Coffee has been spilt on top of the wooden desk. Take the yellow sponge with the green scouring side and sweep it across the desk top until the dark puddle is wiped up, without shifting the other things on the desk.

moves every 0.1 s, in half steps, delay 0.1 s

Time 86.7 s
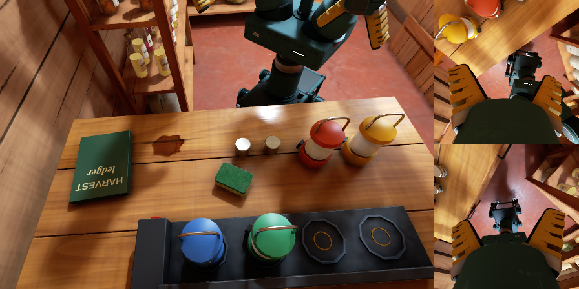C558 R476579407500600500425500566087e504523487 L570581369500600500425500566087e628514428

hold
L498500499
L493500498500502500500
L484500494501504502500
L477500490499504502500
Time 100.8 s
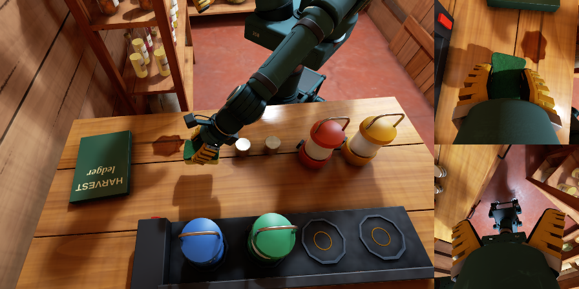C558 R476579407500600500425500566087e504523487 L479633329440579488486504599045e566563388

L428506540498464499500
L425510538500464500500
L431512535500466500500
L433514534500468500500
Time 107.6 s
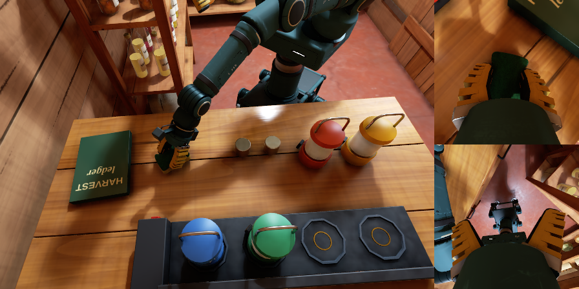C558 R476579407500600500425500566087e504523487 L459651330454579459438504578045e540584404

L517504487
L515504486
L517504485
L517502485
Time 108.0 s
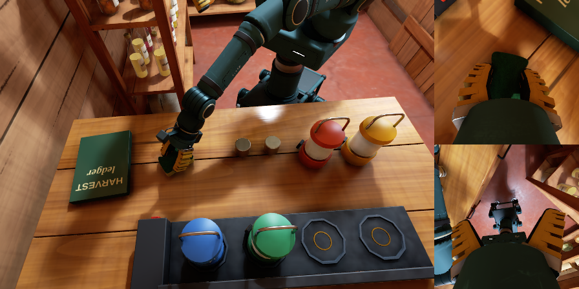C558 R476579407500600500425500566087e504523487 L462651328454579459438504578045e542583403

L519502485
L514504490
hold
hold
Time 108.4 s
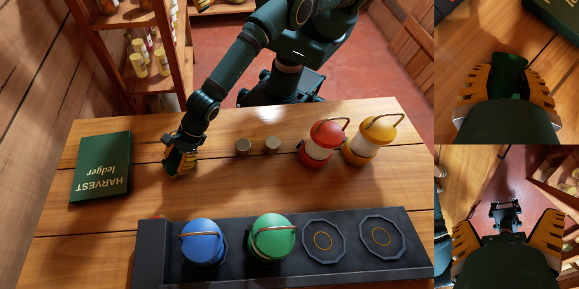C558 R476579407500600500425500566087e504523487 L464651326454579459438504578045e543582401

hold
L506504500
L512504505
L515502509499498498500
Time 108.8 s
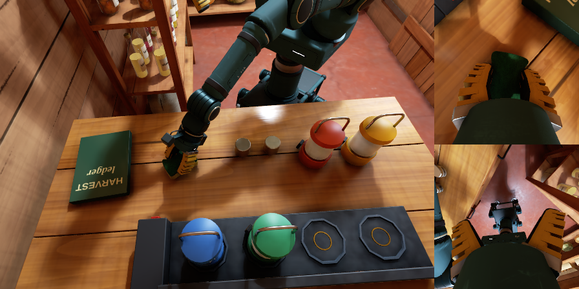C558 R476579407500600500425500566087e504523487 L465651327454579459438504578045e543580401

L515502510
L516504512499500498500
L514504515
L510504516500502500500
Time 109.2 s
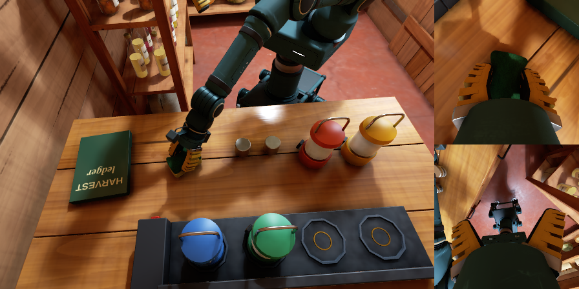C558 R476579407500600500425500566087e504523487 L468651329455579458437505578045e544575403

L509502518
L507504519500502500500
L505504519
L501504518502502499500
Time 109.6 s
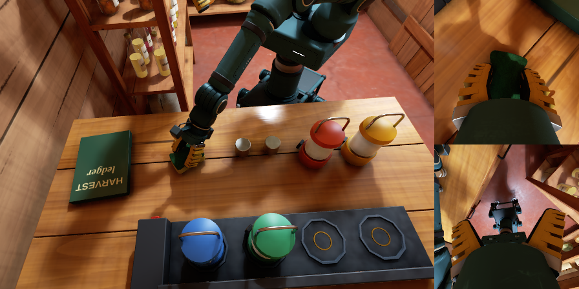C558 R476579407500600500425500566087e504523487 L470651332454578458438505578045e545571404

L497504519501504498500
L495502520
L495502520
L493504520500502500500
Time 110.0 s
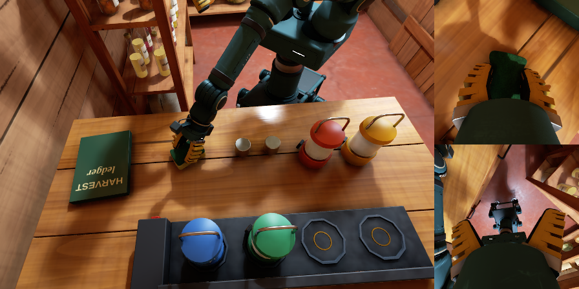C558 R476579407500600500425500566087e504523487 L469651336454579459440506579045e544569406

L490504517
L488502516502504499500
L486502516502504499500
L486504516501504502500
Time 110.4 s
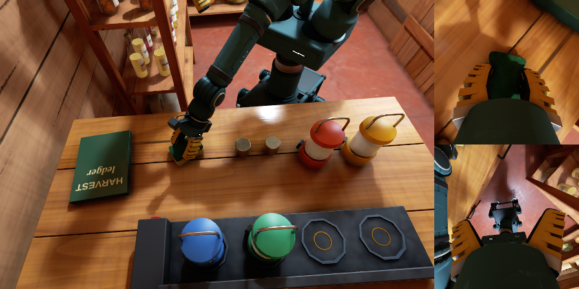C558 R476579407500600500425500566087e504523487 L467651339453579461441506581045e543568407

L484504517501506502500
L484502517
L486502516502504499500
L486504516500504500500
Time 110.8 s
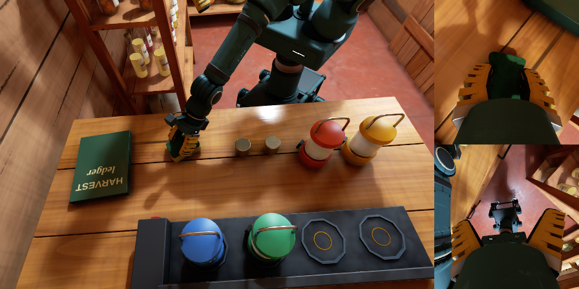C558 R476579407500600500425500566087e504523487 L464651342452579462444505582045e543568408

L484504517500506500500
L484504517
L484502517502504499500
L483504515500504500500
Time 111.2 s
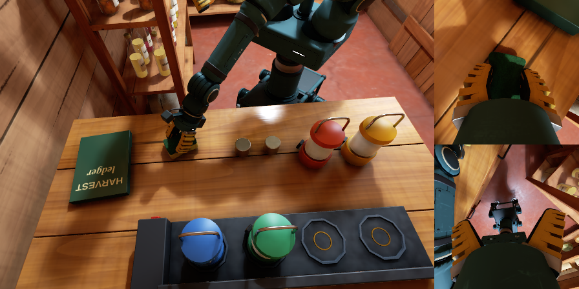C558 R476579407500600500425500566087e504523487 L462651345451579463446505584045e542569409

L483504515500506500500
L485504512
L485504512502504499500
L483504515500504500500
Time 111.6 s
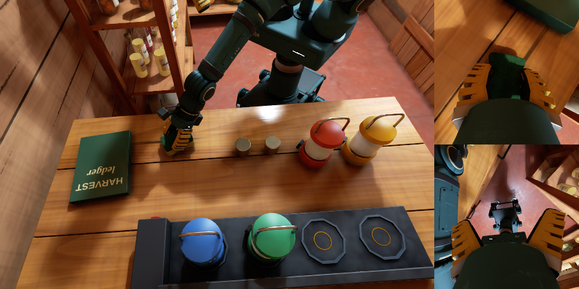C558 R476579407500600500425500566087e504523487 L459651347450579465449505586045e541570409

L483504515500504500500
L483502515500504500500
L481502513
L481504513502504499500
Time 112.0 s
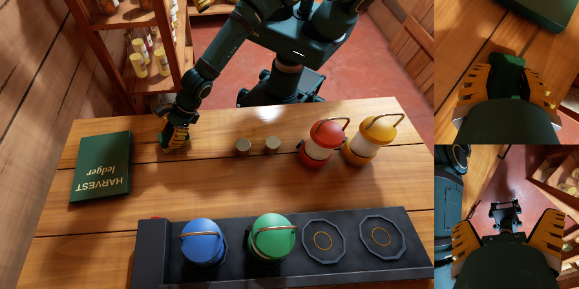C558 R476579407500600500425500566087e504523487 L456651350449579466451506587045e539571411

L483504515502504499500
L485504514501504502500
L483504515501504502500
L483504513500504500500
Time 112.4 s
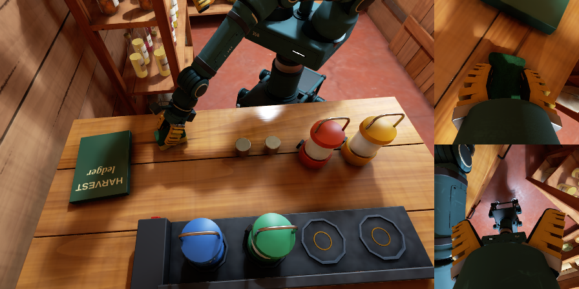C558 R476579407500600500425500566087e504523487 L453651352448579467453505588045e539572411

L481504513500504500500
L487504512
hold
L497504503502502499500
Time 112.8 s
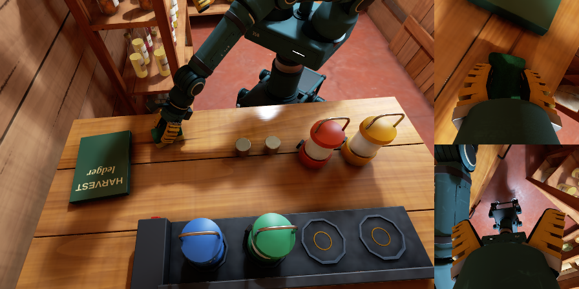C558 R476579407500600500425500566087e504523487 L451651354447579468454506589045e538573412

hold
hold
L499504502500500500500
L494504500500498500500
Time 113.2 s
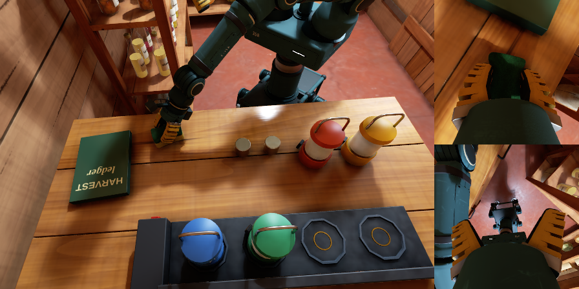C558 R476579407500600500425500566087e504523487 L450651354447579469455505589045e538573412

L486504495501496502500
L480504493501494502500
L479504489501492502506
L479504489500490500500
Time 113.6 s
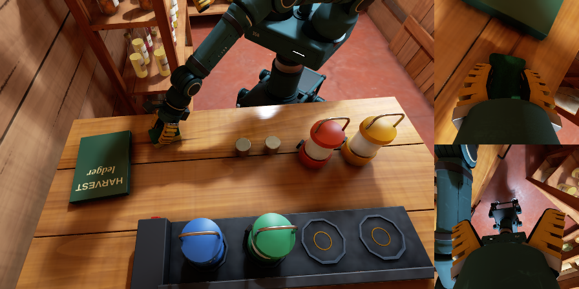C558 R476579407500600500425500566087e504523487 L447651353448579467451504587045e536578413

L480502489500490500500
L482502486500492500500
L485504481500492500500
L491504480500492500500
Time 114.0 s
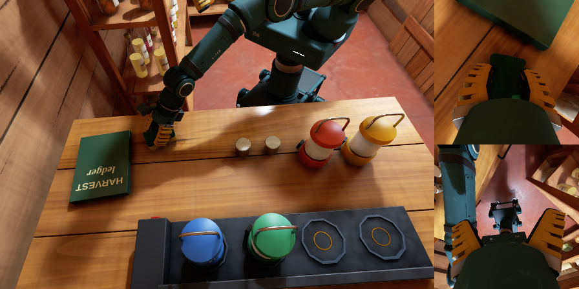C558 R476579407500600500425500566087e504523487 L444651350451579464446504584044e534585414

L494504479498494501500
L500504477498494501500
L504504476500494500500
L507504478500494500500
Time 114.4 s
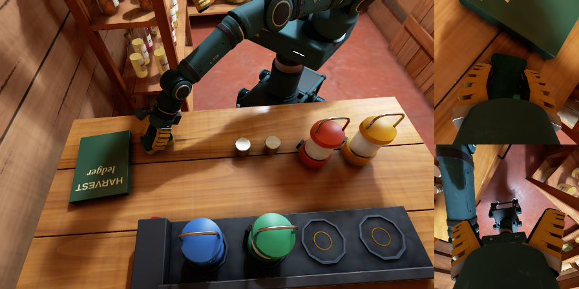C558 R476579407500600500425500566087e504523487 L444651346452579461442504581044e534591412

L511504479
L513504478500498500500
L513504478500498500500
L515504477
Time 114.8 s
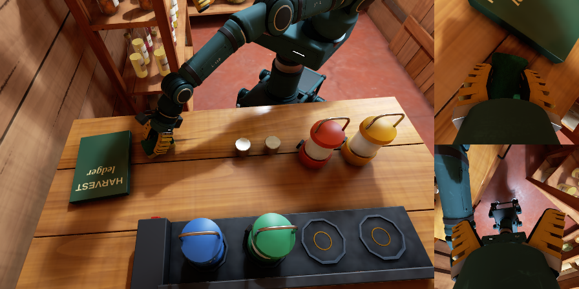C558 R476579407500600500425500566087e504523487 L446651342453579460440504580044e535592410

L515504479500498500500
L516504481
L516504481499498498500
L518504481
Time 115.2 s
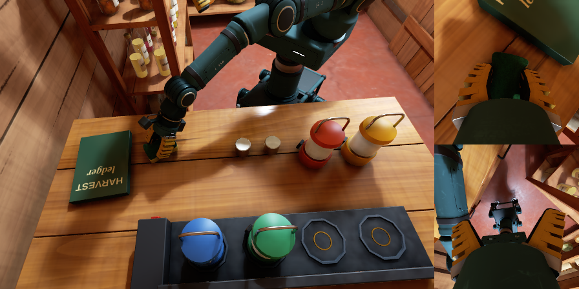C558 R476579407500600500425500566087e504523487 L448651339453579460439504579044e536591408

L518504481
L518504481
L516504483
L518504483500500500500
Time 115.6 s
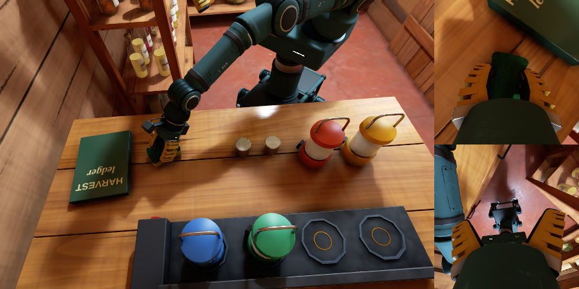C558 R476579407500600500425500566087e504523487 L451651336453579460439504579045e537590407

L518504483500502500500
L521504484500504500500
L521504484499504498500
L519504485499504498500
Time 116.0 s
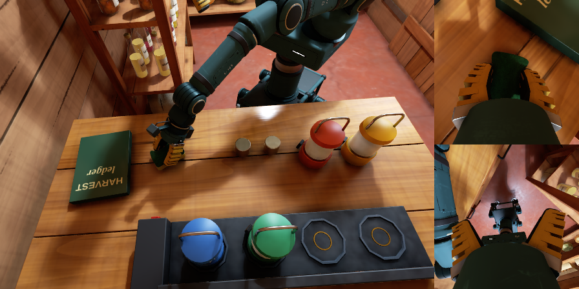C558 R476579407500600500425500566087e504523487 L455651333452579461441504581045e539587404

L519504487500504500500
L521504484500506500500
L521504484
L521504486499504498500
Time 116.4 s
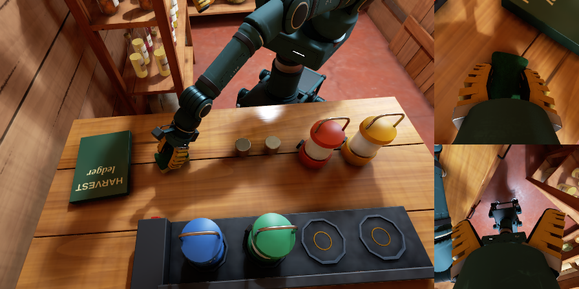C558 R476579407500600500425500566087e504523487 L459651330451579462444504583045e542584402

L521504486500504500500
L521504486500506500500
L521504486500508500500
L521504486499508498500
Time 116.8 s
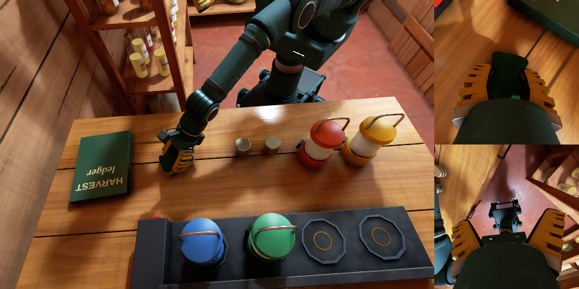C558 R476579407500600500425500566087e504523487 L462651328449578464447504585045e545582399

L522504488499508498500
L522504488499508498500
L524504488500508500500
L524504488500508500500
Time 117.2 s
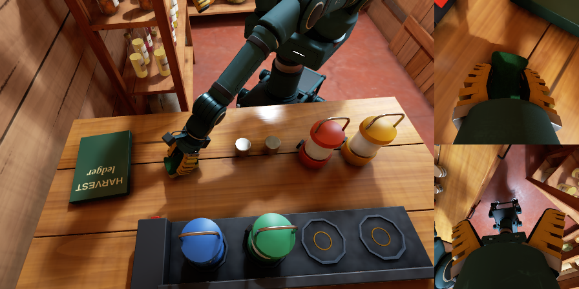C558 R476579407500600500425500566087e504523487 L467651326447578467452505588045e549580395

L522504488500508500500
L522504488499508498500
L522504490499508498500
L518504491500506500500
